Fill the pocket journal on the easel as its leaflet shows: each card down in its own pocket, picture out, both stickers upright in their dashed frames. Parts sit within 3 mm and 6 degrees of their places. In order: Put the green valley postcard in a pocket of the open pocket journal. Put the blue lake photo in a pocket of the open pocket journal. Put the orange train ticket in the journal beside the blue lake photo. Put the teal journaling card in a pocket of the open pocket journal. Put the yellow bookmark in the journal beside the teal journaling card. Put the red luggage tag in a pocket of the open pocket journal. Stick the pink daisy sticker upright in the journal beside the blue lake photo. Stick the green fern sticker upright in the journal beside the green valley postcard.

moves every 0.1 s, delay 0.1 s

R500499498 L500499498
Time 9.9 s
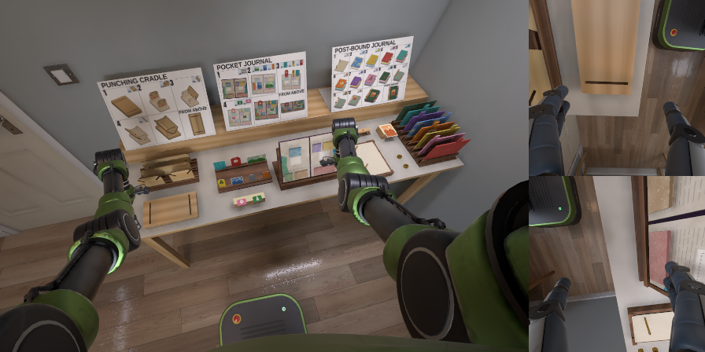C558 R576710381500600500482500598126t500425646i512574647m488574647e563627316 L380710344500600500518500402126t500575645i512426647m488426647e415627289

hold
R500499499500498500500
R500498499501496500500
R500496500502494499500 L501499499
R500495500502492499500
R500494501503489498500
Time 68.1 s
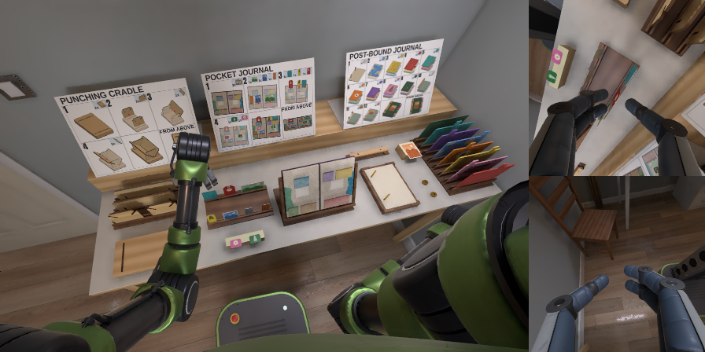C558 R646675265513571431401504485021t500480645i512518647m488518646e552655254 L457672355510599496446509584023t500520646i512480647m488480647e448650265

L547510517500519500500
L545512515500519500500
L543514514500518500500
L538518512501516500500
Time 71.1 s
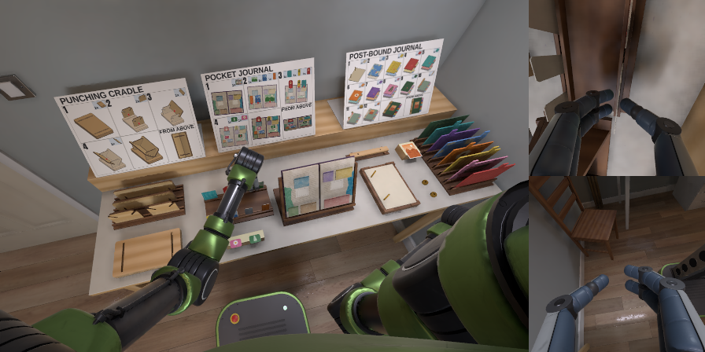C558 R646675265513571431401504485021t500480645i512518647m488518646e552655254 L488703366507599493476509597007t500513645i512488647m488488647e457646272

Lt500495500i500505500m500505500
Lt500495500i500505500m500505500
Lt500498499i500502499m500502499
Lt500495497i500504498m500504498
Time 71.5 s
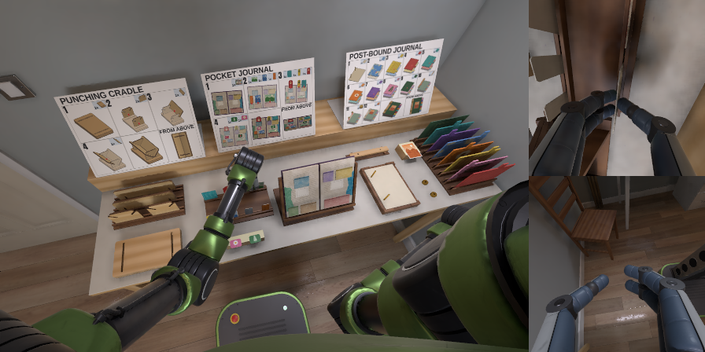C558 R646675265513571431401504485021t500480645i512518647m488518646e552655254 L488703366507599493476509597000t500508646i512493647m488493647e457646272

hold
Lt500494497i500504498m500505498
Lt500495498
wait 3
L500498499
L500496499
L500495499
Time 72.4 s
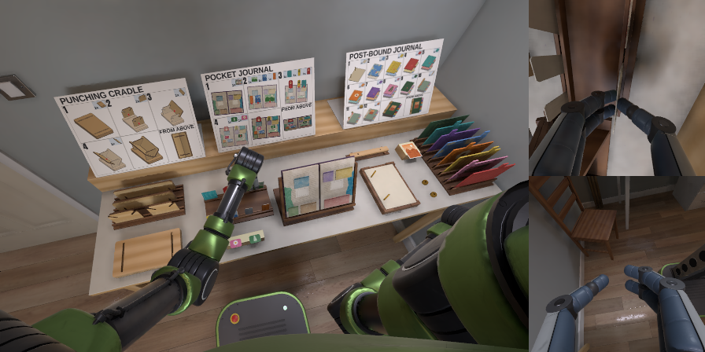C558 R646675265513571431401504485021t500480645i512518647m488518646e552655254 L488703366507599493476509597000t500508645i512493646m488493647e457646272

L499494499
L499494499
L499493499
L499493499
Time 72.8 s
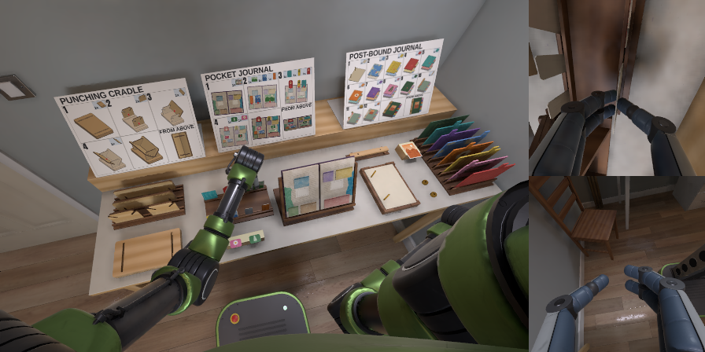C558 R646675265513571431401504485021t500480645i512518647m488518646e551655254 L488701366508599493476509597000t500508645i512493646m488493647e457646272

L499493499
L499493499
L499493499
L499494499
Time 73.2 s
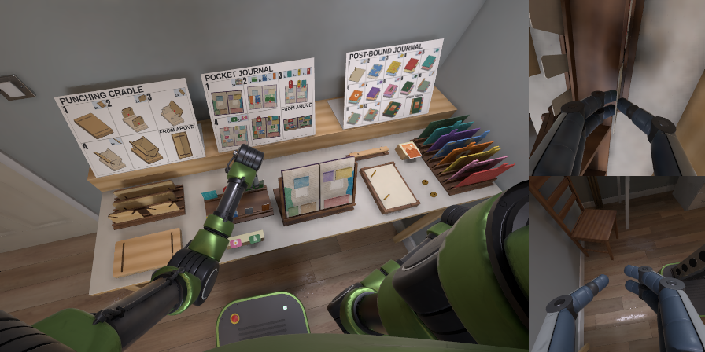C558 R646675265513571431401504485021t500480645i512518647m488518646e552655254 L488699366507599493476509597000t500508645i512493646m488493647e457646272

L499495499
L499496499
hold
hold
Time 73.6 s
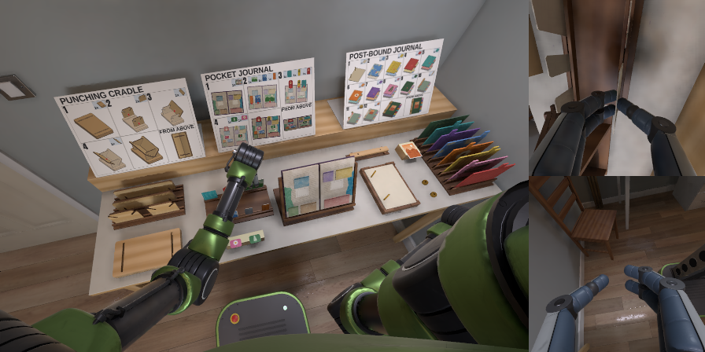C558 R646675265513571431401504485021t500480645i512518647m488518646e552655254 L488698366507599493476509597000t500508645i512493646m488493647e457646273

hold
L499495498
L498492497
L497487495
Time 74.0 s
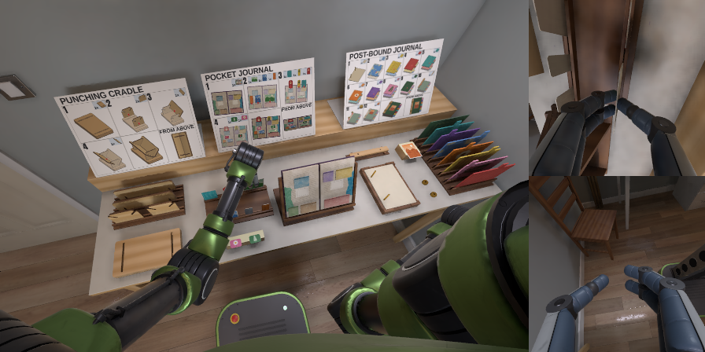C558 R646675265513571431401504485021t500480645i512518647m488518646e552655254 L487696366508599493476509597000t500508645i512493646m488493647e457646272

L496485494
L496481491
L496479488
L497478483
